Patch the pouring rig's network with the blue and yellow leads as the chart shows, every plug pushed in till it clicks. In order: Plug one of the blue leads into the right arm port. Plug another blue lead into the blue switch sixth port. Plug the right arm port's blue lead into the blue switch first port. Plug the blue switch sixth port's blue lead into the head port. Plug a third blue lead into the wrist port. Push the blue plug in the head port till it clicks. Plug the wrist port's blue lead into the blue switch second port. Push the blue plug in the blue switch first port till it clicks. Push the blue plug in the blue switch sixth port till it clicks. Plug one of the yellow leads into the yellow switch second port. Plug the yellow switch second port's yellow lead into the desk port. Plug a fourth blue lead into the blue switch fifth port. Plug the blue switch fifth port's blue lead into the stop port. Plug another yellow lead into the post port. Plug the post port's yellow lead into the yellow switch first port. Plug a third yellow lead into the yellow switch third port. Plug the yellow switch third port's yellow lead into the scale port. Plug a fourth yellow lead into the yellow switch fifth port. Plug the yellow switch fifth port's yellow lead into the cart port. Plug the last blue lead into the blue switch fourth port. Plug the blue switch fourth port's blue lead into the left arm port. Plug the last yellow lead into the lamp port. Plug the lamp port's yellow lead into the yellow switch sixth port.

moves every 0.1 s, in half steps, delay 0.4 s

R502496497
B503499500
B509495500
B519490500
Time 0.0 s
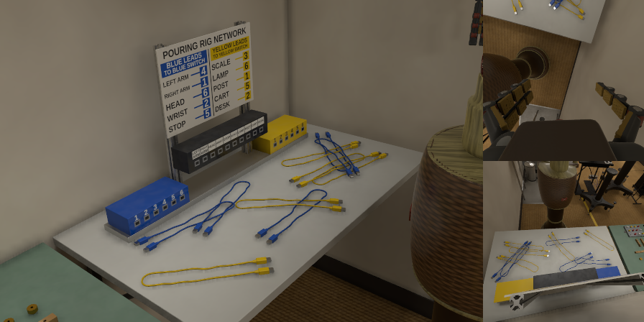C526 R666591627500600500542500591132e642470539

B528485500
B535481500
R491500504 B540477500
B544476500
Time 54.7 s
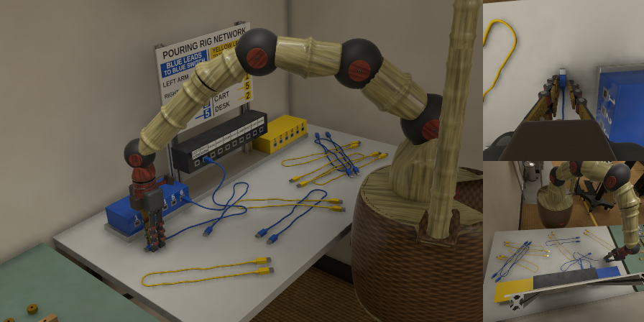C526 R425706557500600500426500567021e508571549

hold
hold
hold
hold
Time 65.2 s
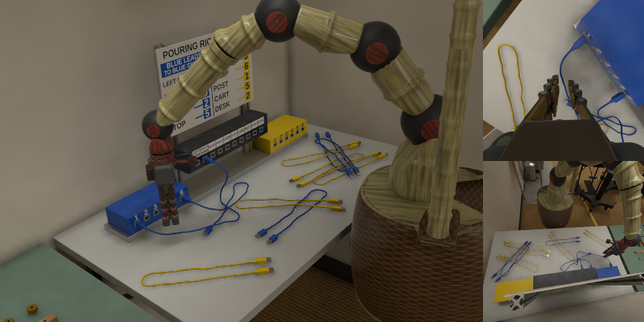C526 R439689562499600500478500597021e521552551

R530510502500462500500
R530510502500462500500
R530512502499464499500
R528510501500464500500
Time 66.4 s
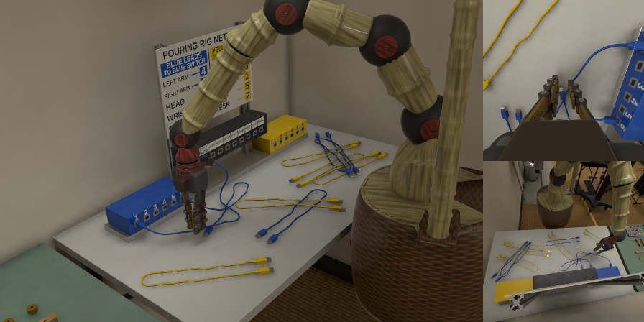C526 R456697562500600499416500554021e525549552

hold
hold
R503502497
R503508494
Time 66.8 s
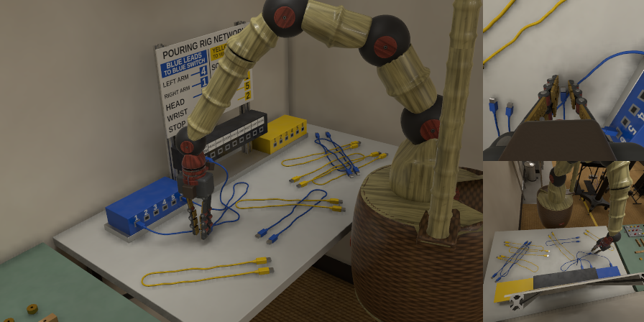C526 R459702563500600499408500539021e525551552

R504514493500498500500
R504518496
R508514506
R509508516
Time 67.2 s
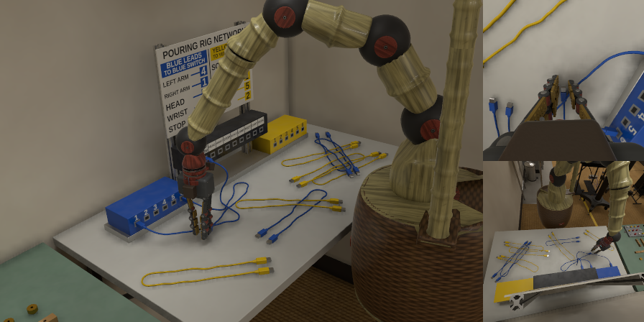C526 R459702562500600499408500539021e525551552

R509500524
R511498526
R512496527
R512496524
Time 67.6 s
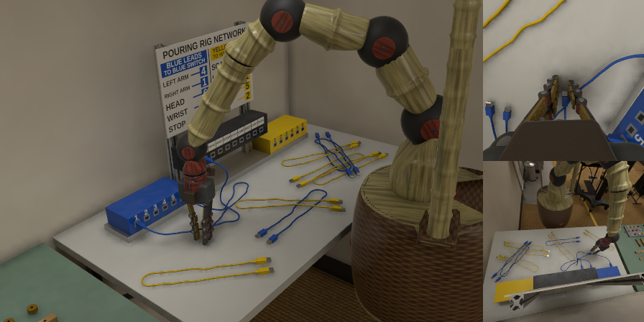C526 R460706562501600500408501539021e523553552

R512496524
R512498524
R513498526
R514498523
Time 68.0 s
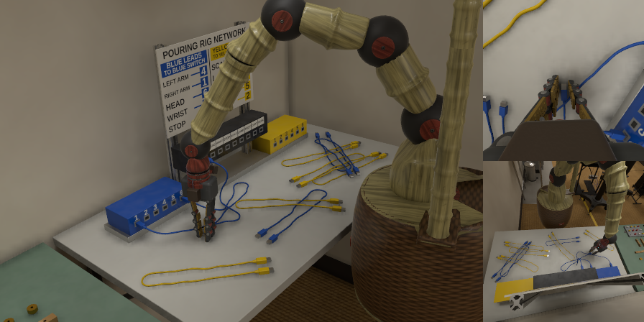C526 R461706567500600499408500539021e524553555

R511498520
R508498514
R505498509
hold
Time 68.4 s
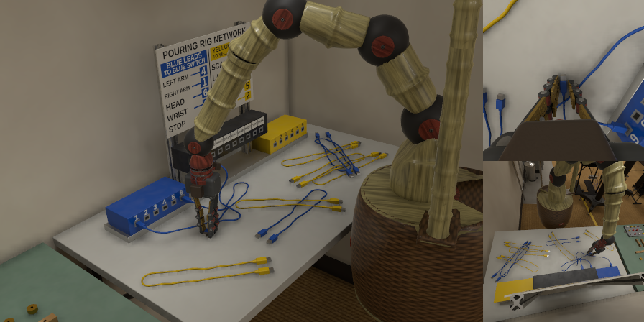C526 R463706571500600499408500539021e525553558

hold
hold
hold
R503502503500502500490
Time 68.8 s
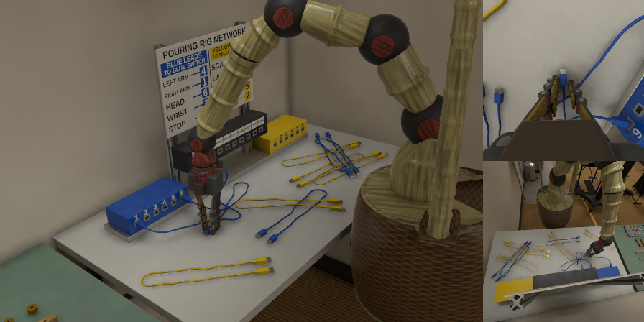C526 R465706574500600499408500539021e526553560

R503502503500502500490
R503502503500502500490
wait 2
R504502502500500500489
hold
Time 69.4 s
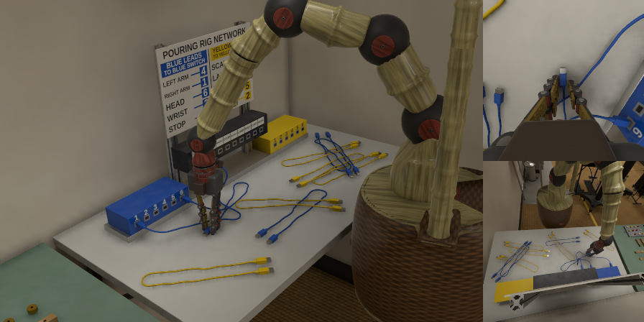C526 R465706575500600499408500539021e525553560

hold
hold
hold
hold
